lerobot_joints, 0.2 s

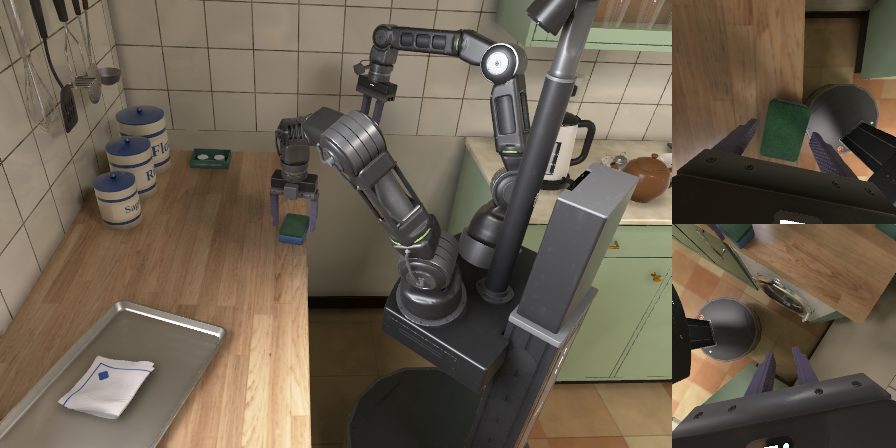R joints -25 19 -23 81 -2 81 -86, 530 -185 175, 2 18 -98, 100 -1 1, 30. L joints 20 19 33 109 -34 64 -29, 469 182 35, -1 0 -100, -85 -52 0, 89. Torso joints 527. Camera -315 967 824, 52 -63 -58, -75 -66 5
{"right_j1.pos": -25.4, "right_j2.pos": 19.4, "right_j3.pos": -23.3, "right_j4.pos": 80.8, "right_j5.pos": -2.5, "right_j6.pos": 80.8, "right_j7.pos": -85.8, "right_grip.pos": 27, "left_j1.pos": 19.8, "left_j2.pos": 18.8, "left_j3.pos": 32.9, "left_j4.pos": 109.5, "left_j5.pos": -33.7, "left_j6.pos": 63.9, "left_j7.pos": -28.8, "left_grip.pos": 81, "t1.pos": 526.7}

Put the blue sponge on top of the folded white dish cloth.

{"right_j1.pos": -25.4, "right_j2.pos": 19.4, "right_j3.pos": -23.3, "right_j4.pos": 80.9, "right_j5.pos": -2.5, "right_j6.pos": 80.8, "right_j7.pos": -85.8, "right_grip.pos": 27, "left_j1.pos": 19.8, "left_j2.pos": 19.8, "left_j3.pos": 32.3, "left_j4.pos": 110.4, "left_j5.pos": -34.7, "left_j6.pos": 62.1, "left_j7.pos": -28.0, "left_grip.pos": 55, "t1.pos": 526.8}
